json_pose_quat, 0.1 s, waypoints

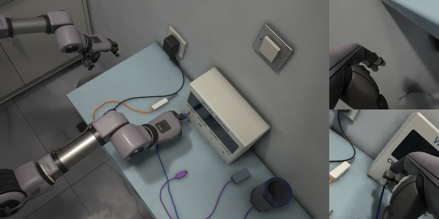R 576 -409 876, 26 0 -97, 97 0 26, 77, tips 11 -12 123, 24 80 126, 5 81 125, -11 40 66, -27 38 59. L 595 -12 734, 0 0 -100, -100 0 0, 96, tips 15 12 123, 26 -105 124, 5 -106 125, -16 -106 122, -40 -102 103. Camera 270 -651 1855, 31 27 -91, 79 -61 9
{"right": {"position": [0.576, -0.409, 0.876], "rotation": [0.090, 0.701, 0.702, 0.093], "gripper": 0.077, "thumb": [0.011, -0.012, 0.123], "index": [0.024, 0.080, 0.126], "middle": [0.005, 0.081, 0.125], "ring": [-0.011, 0.040, 0.066], "little": [-0.027, 0.038, 0.059]}, "left": {"position": [0.595, -0.012, 0.734], "rotation": [0.000, -0.707, 0.707, 0.000], "gripper": 0.096, "thumb": [0.015, 0.012, 0.123], "index": [0.026, -0.105, 0.124], "middle": [0.005, -0.106, 0.125], "ring": [-0.016, -0.106, 0.122], "little": [-0.040, -0.102, 0.103]}}

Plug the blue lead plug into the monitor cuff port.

{"right": {"position": [0.576, -0.410, 0.871], "rotation": [0.091, 0.701, 0.701, 0.093], "index": [0.023, 0.081, 0.126], "middle": [0.005, 0.080, 0.125]}}
